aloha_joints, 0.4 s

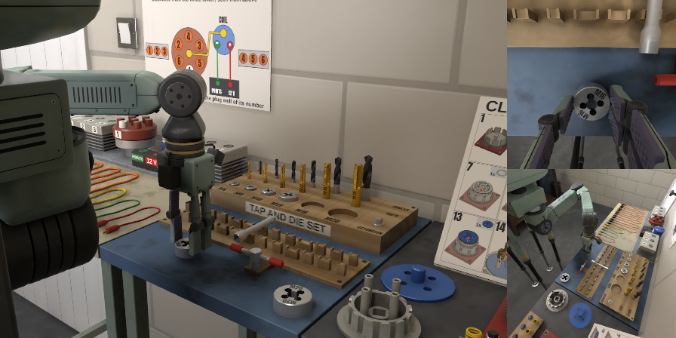R joints -84 103 75 137 70 90 -54, 532 71 37, 0 0 -100, 1 -100 0, 43. Torso joints 618. Base. Camera -40 -521 416, 75 59 -30, 62 -78 1
[-1.473, 1.806, 1.307, 2.384, 1.219, 1.576, -0.950, 0.36, 0.618, 0.000, 0.000, 0.000]

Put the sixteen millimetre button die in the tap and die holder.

[-1.409, 1.868, 1.198, 2.256, 1.106, 1.655, -0.930, 0.27, 0.618, 0.000, 0.000, 0.000]
